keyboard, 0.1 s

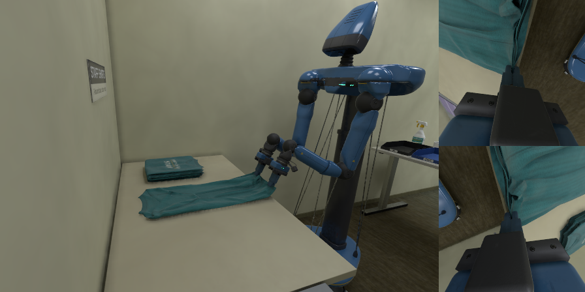R 239 513 1246, -38 91 -14, -86 -40 -31, 4. L 290 514 1104, -39 91 -13, 86 41 31, 5. Base. Camera 571, 1 27 96, 100 -3 0

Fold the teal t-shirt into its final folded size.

R> d6 r8 w2 j1 x3 L> d5 r9 w2 j1 z2
